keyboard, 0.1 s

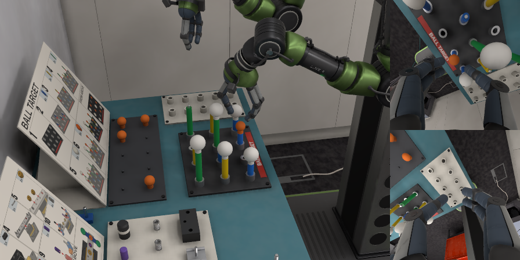R -36 637 1333, 0 100 0, 34 0 94, 26, tips 0 -22 146, 12 21 147, -12 21 147. L 92 719 1069, 0 100 0, -89 0 46, 36, tips 0 27 145, 12 -27 146, -12 -27 146. Base. Camera 843, -2 59 81, 100 4 0

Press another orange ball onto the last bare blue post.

L> a12 r16 s8
